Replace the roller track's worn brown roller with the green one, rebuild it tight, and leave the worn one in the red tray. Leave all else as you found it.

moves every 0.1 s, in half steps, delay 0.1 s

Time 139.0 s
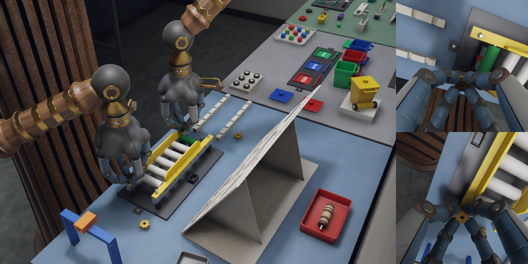C539 R451686438500600500546500411018t500481679i519500678m500519679r481500678e353645422 L486686491501600500535500406019t500518678i519500678m500480678r481500678e553542519

R498500500500588500500t500499500i501500500m500501500r499500500e504500497 L498498502500588500500t500501500i501500500m500499500r499500500e503500506
R498500500500524500500i501500500m500502500r499500500 L498500502500524500500t500501500r499500500e514524540
R498500500500442500500t500499500i502501500m500502500r499500500 L498500502500442500500t500502499i502500499m500498499r498500499
R498500500500400500500t500498500i502501500m500503500r498500500 L498500502500400500500t500502499i502500499m500498499r498500499
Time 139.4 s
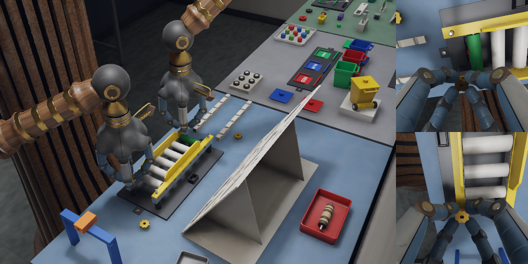C539 R451686437500600500531500405023t500479680i522500679m500521679r479499679e353643417 L486686491500600500521500402023t500521679i521501679m500478679r479500679e556548528

R498500500500388500500t500494499i506500500m500506500r494501500 L498500502498390500500t500507500i507500500m500494500r494500500
R498500502500388498500t500492498i508500499m500507500r492501500e523466408 L498500502498390500500t500508500i507499499m500493500r494500500
R498500502500390498500t500494499i506500500m500505500r494500500 L498500502500392500500t500505501i506500501m500496501
R498498500500390500500t500498500i502500500r497500500e533450406 L498500500500394500500i502500500
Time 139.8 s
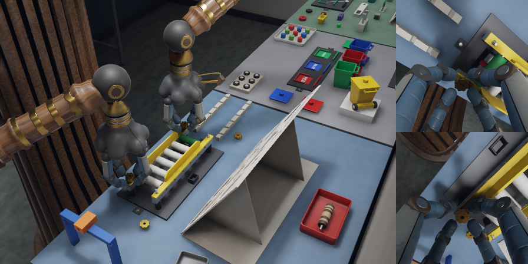C539 R451686437500600500592500461037t500471678i528500678m501528679r472500678e358635396 L486686491500600500587500451037t500528678i528500678m500472678r473500678e557567550

R498498500500392500500 L498500500500392498500r499500501
R500500500502394500500m499500500 L498502502500392498500
R500500502502392500500e552432412 L498500502500394498500
R498498500500392500500 L498500500500394498500
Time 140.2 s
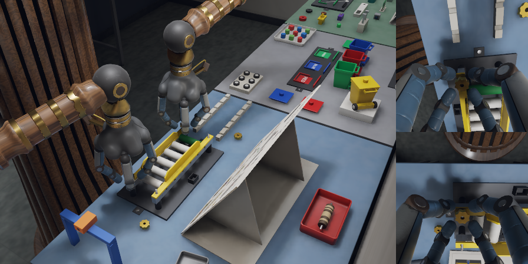C539 R452686438500600499586500552037t500472679i528500679m500528679r472500678e368621376 L486686491500600500591500541037t500528679i528500678m500472679r472500679e549587569

R498498500500392500500 L496500501500392500500
R498498500502392500500e567416430 L498500500500392500500
R498498502502394500500 L498500500500392498500
R498500502502394500500m501501500 L498500502500392498500
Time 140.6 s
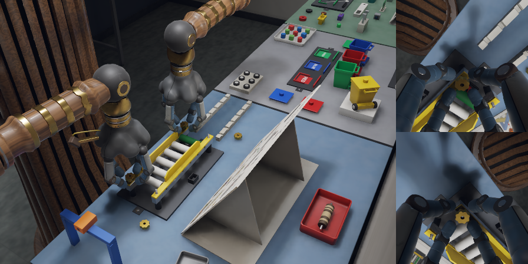C539 R451686438500600500519500598036t500472679i528500679m499528679r472500678e384602360 L486686491499600500530500595036t500528679i528500678m501473679r472500679e535607583

R498500500500392500500 L498500502500394498500
R498498500500392500500e586408466 L498500500502394498500e404584532
R498498500500392502500 L498500500502392498500
R498498500500392502500 L496500501500392498500
